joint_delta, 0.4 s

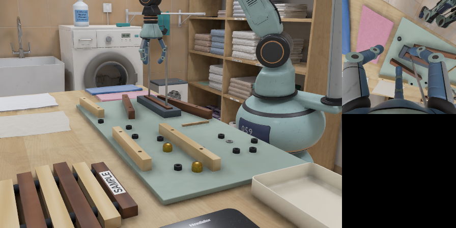R joints 61 19 98 8 60 -140, 234 -423 178, 0 1 -100, 26 97 1, 61, tips 0 -46 147, 30 17 147, -30 17 147. Torso joints 280. Base. Camera 1039 795 363, -58 -77 -28, -80 60 1

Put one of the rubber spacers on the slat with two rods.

R486564564512367494473t500520500i490494500m510494500
